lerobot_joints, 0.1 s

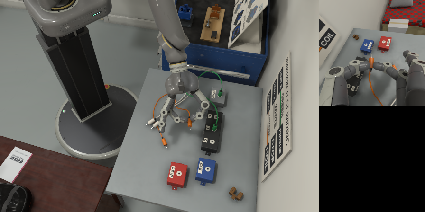R joints -32 44 -10 113 -117 32 -108, 693 119 145, 66 -27 -70, -56 -80 -22, 7, tips 0 -18 159, 30 94 176, 0 12 161, -30 98 176. Torso joints 906. Base. Camera 1028 -248 976, -45 32 -83, 61 79 -2
{"j1.pos": -31.7, "j2.pos": 44.5, "j3.pos": -9.9, "j4.pos": 112.7, "j5.pos": -116.9, "j6.pos": 31.8, "j7.pos": -108.3, "grip.pos": 4, "thumb_x.pos": 0.0, "thumb_y.pos": -17.6, "thumb_z.pos": 158.9, "index_x.pos": 30.3, "index_y.pos": 94.1, "index_z.pos": 176.3, "middle_x.pos": 0.0, "middle_y.pos": 12.3, "middle_z.pos": 160.6, "ring_x.pos": -30.3, "ring_y.pos": 97.6, "ring_z.pos": 175.5, "t1.pos": 906.3, "forward.pos": 0.0, "left.pos": 0.0, "turn_left.pos": 0.0}

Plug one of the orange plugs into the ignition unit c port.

{"j1.pos": -24.5, "j2.pos": 42.6, "j3.pos": -4.9, "j4.pos": 110.0, "j5.pos": -113.4, "j6.pos": 23.9, "j7.pos": -99.5, "grip.pos": 0, "thumb_x.pos": 0.0, "thumb_y.pos": 0.4, "thumb_z.pos": 146.4, "index_x.pos": 30.3, "index_y.pos": 94.0, "index_z.pos": 176.4, "middle_x.pos": 0.0, "middle_y.pos": -13.7, "middle_z.pos": 142.6, "ring_x.pos": -30.3, "ring_y.pos": 97.0, "ring_z.pos": 175.8, "t1.pos": 906.3, "forward.pos": 0.2, "left.pos": 0.0, "turn_left.pos": 0.0}
